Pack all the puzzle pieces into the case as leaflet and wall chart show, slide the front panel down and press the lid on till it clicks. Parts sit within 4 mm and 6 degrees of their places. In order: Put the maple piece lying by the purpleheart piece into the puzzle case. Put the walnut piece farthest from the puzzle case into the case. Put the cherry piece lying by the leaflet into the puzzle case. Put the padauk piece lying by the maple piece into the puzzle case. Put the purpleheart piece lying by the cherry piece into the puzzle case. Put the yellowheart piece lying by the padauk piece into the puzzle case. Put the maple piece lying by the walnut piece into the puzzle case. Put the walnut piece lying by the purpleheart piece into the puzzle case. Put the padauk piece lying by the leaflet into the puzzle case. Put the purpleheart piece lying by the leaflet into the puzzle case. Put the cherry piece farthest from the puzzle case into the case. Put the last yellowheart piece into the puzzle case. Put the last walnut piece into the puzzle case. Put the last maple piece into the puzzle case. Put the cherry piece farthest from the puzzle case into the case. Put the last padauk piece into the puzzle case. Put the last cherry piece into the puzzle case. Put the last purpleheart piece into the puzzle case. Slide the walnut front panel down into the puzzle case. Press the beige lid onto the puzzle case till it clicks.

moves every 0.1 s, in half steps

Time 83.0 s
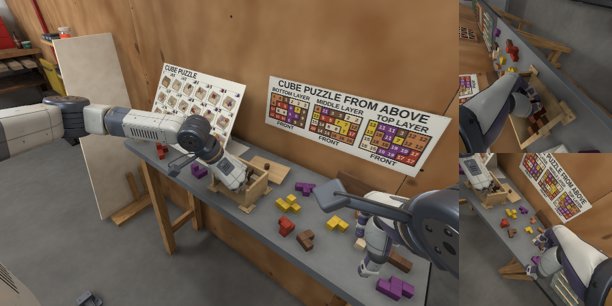C536 R553581300500600500535500594032t514514625i515579625m506544574r490540565l479540559e561536195 L505622377516584551429474565000t515463625i516444625m506457574r490460566l479461560e401565380

L505500511
L504500509
L504500509
L504498509
hold
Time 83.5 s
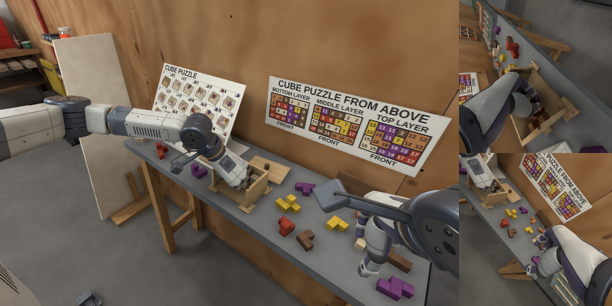C536 R553581300500600500535500594032t514514625i515579625m506544574r490540565l479540559e561536195 L506622380516584551429474565000t515463625i516444625m506457574r490460566l479461560e402565380

hold
L498502497
L495502493
hold
hold
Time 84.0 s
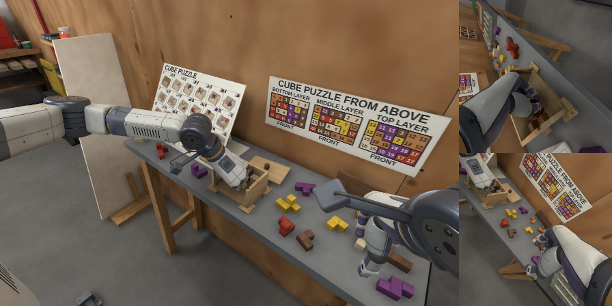C536 R553581300500600500535500594032t514514625i515579625m506544574r490540565l479540559e561536195 L505622379516584551429474565000t515463625i516444625m506457574r490460566l479461560e402565380

hold
L498476497
L497450495498500501500
L495430496489496505500
L498428501480490509500
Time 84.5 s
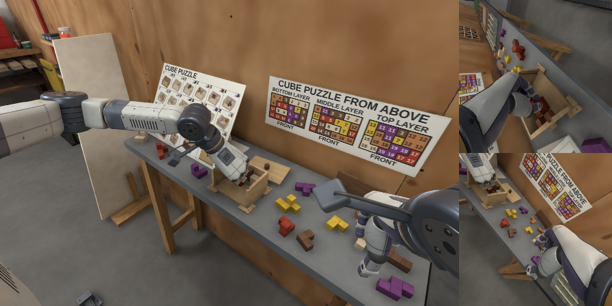C536 R553581300500600500535500594032t514514625i515579625m506544574r490540565l479540559e561536195 L505613378515586549428475565000t515463625i516444625m506457574r490460566l479461560e402562381

L509432520471486515500e531458506
L520448535466486518500e552466501
L523488537471488515500
L520528532479490512500
L511546519
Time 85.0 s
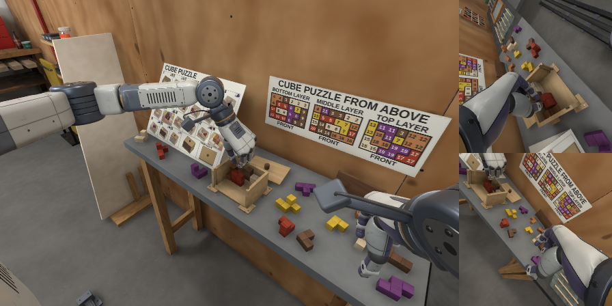C536 R553581300500600500535500594032t514514625i515579625m506544574r490540565l479540559e561536195 L508606384499596527424481562000t515463625i516444625m506457574r490460566l479461560e412557380

L505540507496498501500
L500528500
L500514500
L500510500
L500508500
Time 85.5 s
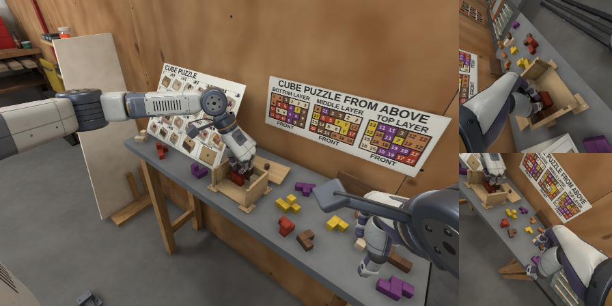C536 R553581300500600500535500594032t514514625i515579625m506544574r490540565l479540559e561536195 L509613385498597525423482562000t515463625i516444625m506457574r490460566l479461560e413560380

hold
Li499498501
L493506505i499497501
L490504507
L493490507i499497501
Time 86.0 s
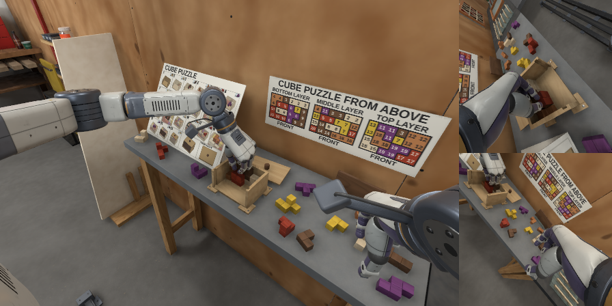C536 R553581299500600500535500594032t514514625i515579625m506544574r490540565l479540559e561536195 L508612385498597525423483562000t515463625i516443626m506457574r490460566l479461560e412560380

L496476505
L499462503
L499460498i500501500
L499474498
hold
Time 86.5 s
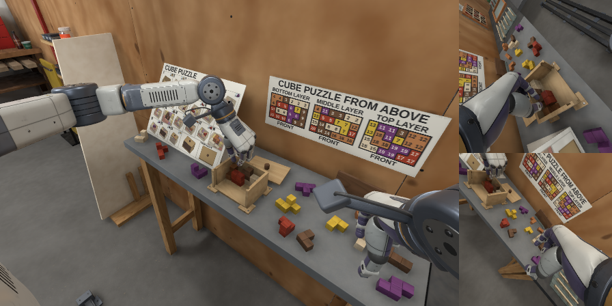C536 R553581299500600500535500594032t514514625i515579625m506544574r490540565l479540559e561536195 L507605386498597525424482562000t515463625i516442626m506457574r490460566l479461560e412557380

hold
hold
L505498497
L508498494
L508514494501500502500
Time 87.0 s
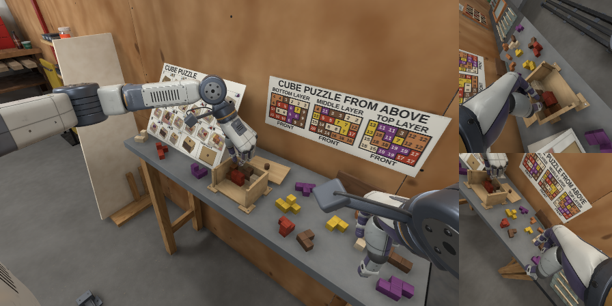C536 R553581300500600500535500594032t514514625i515579625m506544574r490540565l479540559e561536195 L508605385498597525424482562000t515463625i516443626m506457574r490460566l479461560e413557380

L505534497e508510497
L503540498e503510498
L502530499
L500520500
L499512498
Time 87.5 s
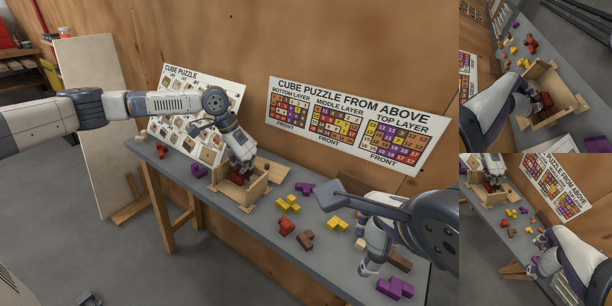C536 R553581300500600500535500594032t514514625i515579625m506544574r490540565l479540559e561536195 L509612385498597526424482562000t515463625i516443626m506457574r490460566l479461560e414560380

L499510498
L498510501
L498510501i500499500
hold
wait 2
L493508505i500498500
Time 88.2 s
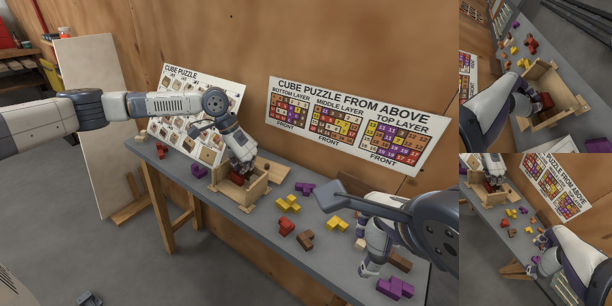C536 R553581299500600500535500594032t514514625i515579625m506544574r490540565l479540559e561536195 L509613385498597526424482562000t515463625i516444625m506457574r490460566l479461560e414560380

L492508506
L490508507i500498500
L490508507
L491508508
L493508507i500498501
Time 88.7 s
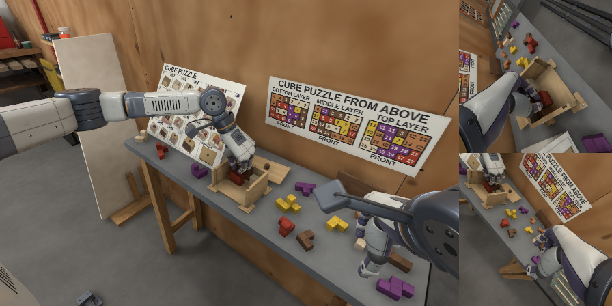C536 R553581299500600500535500594032t514514625i515579625m506544574r490540565l479540559e561536195 L508613386498597526424482562000t515463625i516443625m506456574r490460566l479461560e412560380

hold
L495506503
L497492502i499498501
L497476502
L499462503
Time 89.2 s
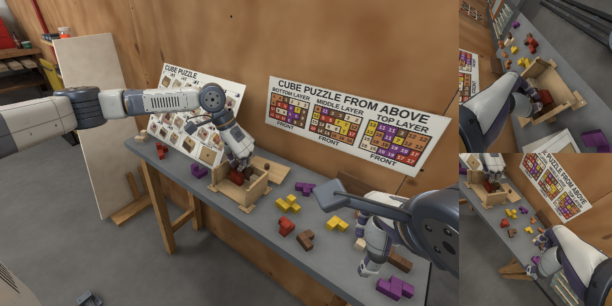C536 R553581300500600500535500594032t514514625i515579625m506544574r490540565l479540559e561536195 L507610386497597526424481562000t515463625i516441626m506457574r490460566l479461560e412559380

L500460500i500501500
L502472499i500502500
hold
hold
hold
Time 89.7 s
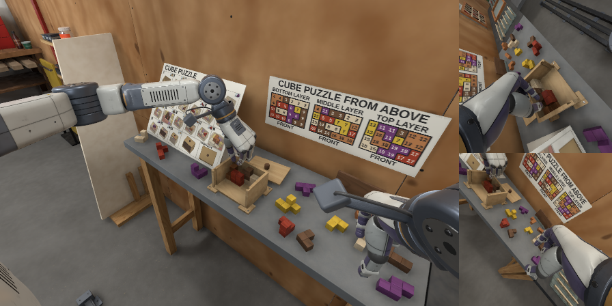C536 R553581300500600500535500594032t514514625i515579625m506544574r490540565l479540559e561536195 L507605386497597526424481562000t515463625i516443626m506457574r490460566l479461560e412557380

R500508522500498500500t500505500i500495500 L487484499499494498500
R500518546 L473468497498486497500
R501528572500496500500t500505500i500495500 L454462498495474496500
R503532588500494500500t500505500i500496500 L439468496494464495500e424484509
R503538603500494500500t500503500 L431468495491454494500e407480506
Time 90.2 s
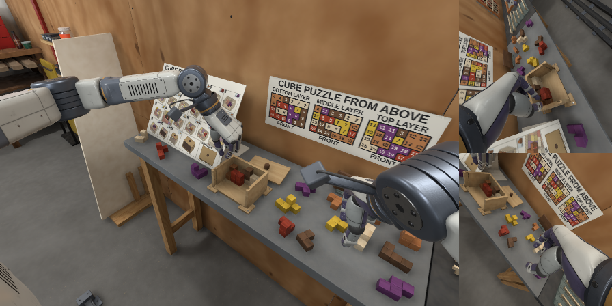C536 R554587316500600500531500595022t515521625i515573625m506544574r490540565l479540559e565535209 L497597385496597522412486545000t515463625i516443626m506457574r490460566l479461560e400554382

R502540608502494499500t501507499i501494499m500500497r500501498l500500498e512498609 L429470493490448492500
R503544613502492499500t500503499i500498500m499500500r500501500l500499500 L431470492490444492500
R504542614502492499500t500500499i500500501m500500501r500500501 L434472492490446492500
R504544614500490500500t500498500m500500502 L435472494490446492500
R504542614502490499500i500501500 L433472495490444492500
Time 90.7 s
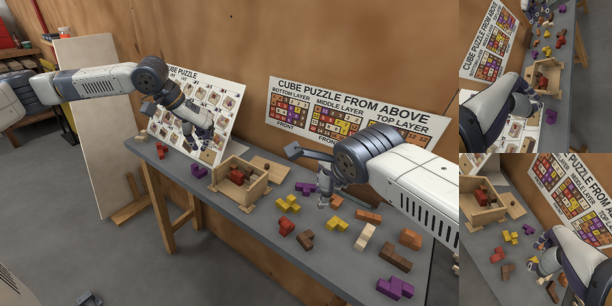C536 R555598345500600499524501597019t515523624i515571626m506544574r490540566l478539559e566538238 L479590383495599511400495498000t515463625i516443626m506457574r490460566l479461560e378551381

R504542614502492499500 L431470495490444492500
R505542613502492499500e468526608 L429470493490446492500
R505540609503492501500e460524601 L431470492490452492500
R505540601502494499500e454534595 L435472494491458494500
R502542584502496499500e454536578 L448478495495470496500
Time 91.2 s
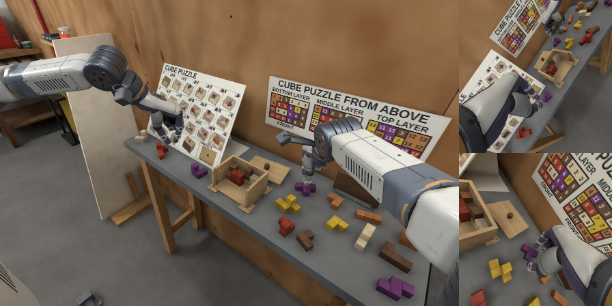C536 R555609373499600500517501599020t515523624i515572625m506544574r490540566l478539559e557545266 L461582381499600501410500456000t515463625i516443626m506457574r490460566l479461560e359546374

R503542564 L462484495496482498500
R505538535 L481490496497490499500
R504536512
R503522501 L500500500
R503508501
